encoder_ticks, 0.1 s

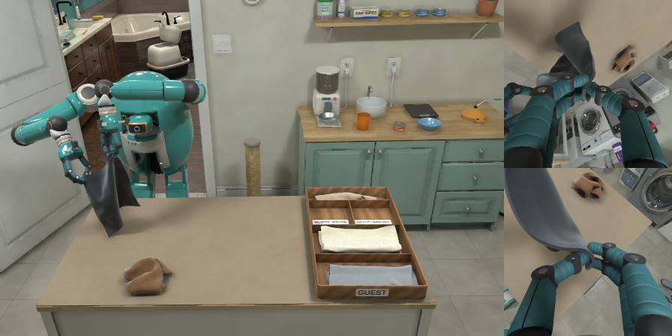R joints 63 60 -31 116 68 -71 100, 541 -128 1030, 53 45 -72, 74 -66 13, 0, tips 0 -5 142, 12 7 144, -12 7 144. L joints 119 36 -73 81 -91 95 117, 541 4 1126, 33 6 -94, 64 72 27, 0, tips 0 5 142, 12 -7 145, -12 -8 145. Torso joints 463. Base. Camera 2010 551 1878, -87 -3 -48, -2 100 -3
2768,2732,1690,3373,2822,1240,3190,0,0,-5,142,12,7,144,-12,7,144,3407,2460,1218,2965,1018,3132,3378,0,0,5,142,12,-7,145,-12,-8,145,463,0,0,2048

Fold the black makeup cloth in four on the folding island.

2809,2751,1684,3332,2912,1188,3094,0,0,11,133,12,-5,138,-12,-6,138,3392,2467,1229,2986,1023,3114,3314,0,0,-10,133,12,7,138,-12,7,138,463,0,0,2048
